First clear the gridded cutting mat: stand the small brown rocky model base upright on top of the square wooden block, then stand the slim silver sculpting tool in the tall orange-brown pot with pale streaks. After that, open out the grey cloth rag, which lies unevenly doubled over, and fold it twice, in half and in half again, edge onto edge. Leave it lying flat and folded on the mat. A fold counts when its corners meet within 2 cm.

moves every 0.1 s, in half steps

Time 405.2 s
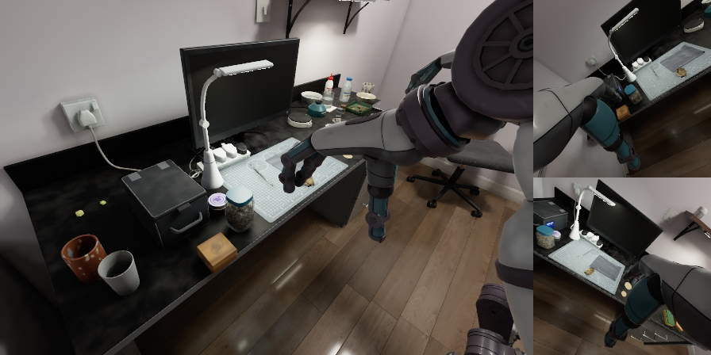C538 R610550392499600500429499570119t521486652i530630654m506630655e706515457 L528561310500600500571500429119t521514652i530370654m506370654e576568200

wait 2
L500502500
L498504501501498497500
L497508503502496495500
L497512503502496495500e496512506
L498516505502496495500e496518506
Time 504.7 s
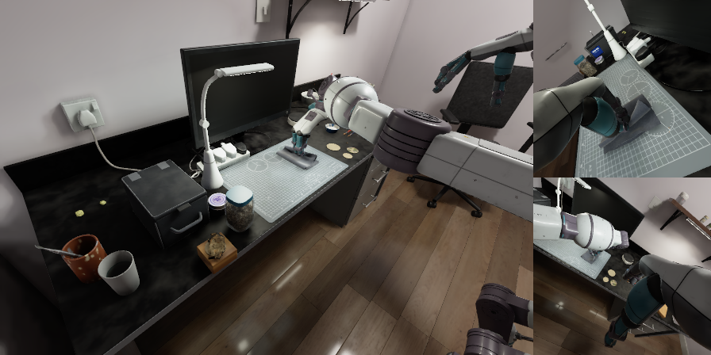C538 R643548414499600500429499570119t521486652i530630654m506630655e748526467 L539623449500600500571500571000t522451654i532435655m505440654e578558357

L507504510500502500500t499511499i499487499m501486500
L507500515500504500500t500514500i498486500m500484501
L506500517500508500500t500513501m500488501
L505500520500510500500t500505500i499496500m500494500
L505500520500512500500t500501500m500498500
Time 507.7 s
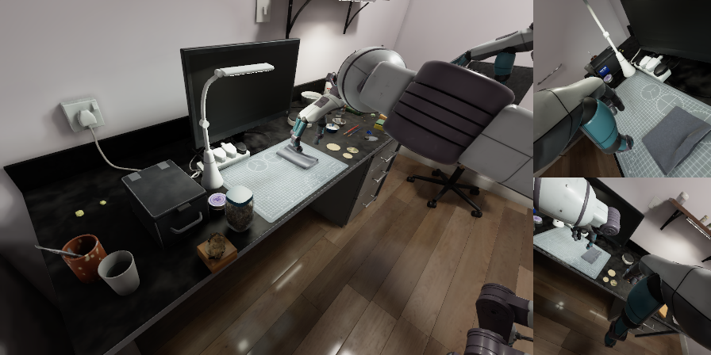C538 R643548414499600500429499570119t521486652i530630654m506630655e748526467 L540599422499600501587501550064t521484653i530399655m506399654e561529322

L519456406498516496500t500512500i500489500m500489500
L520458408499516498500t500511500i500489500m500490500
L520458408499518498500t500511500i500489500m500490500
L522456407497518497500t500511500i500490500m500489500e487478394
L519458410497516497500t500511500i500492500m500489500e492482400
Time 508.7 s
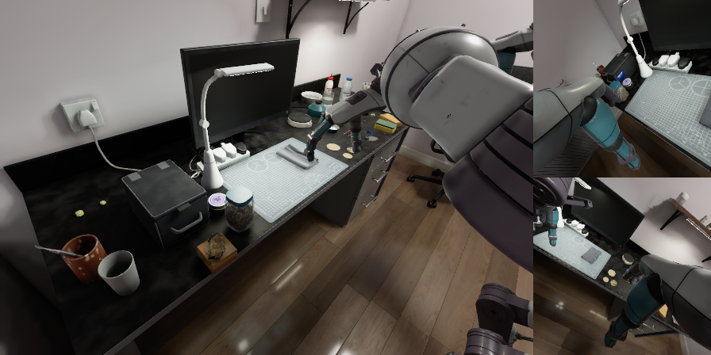C538 R643548414499600500429499570119t521486652i530630654m506630655e748526467 L549581381500600500597500526119t522514652i530372654m506370655e554523276

L499498498
L498500501
hold
hold
hold
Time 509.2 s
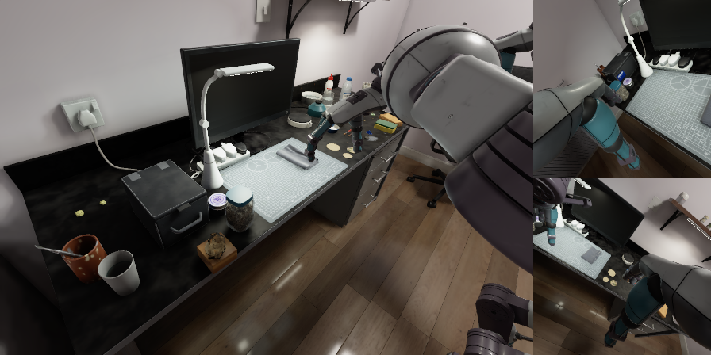C538 R643548414499600500429499570119t521486652i530630654m506630655e748526467 L549581381500600500597500526119t522514652i530372654m506370655e554523276

hold
hold
hold
hold
hold
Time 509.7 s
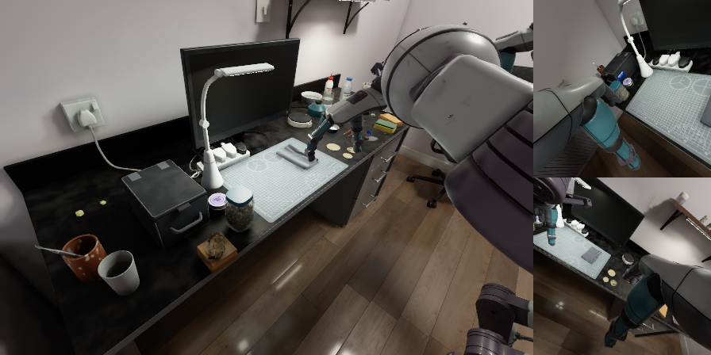C538 R643548414499600500429499570119t521486652i530630654m506630655e748526467 L549581381500600500597500526119t522514652i530372654m506370655e554523276

hold
hold
hold
hold
hold
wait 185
done
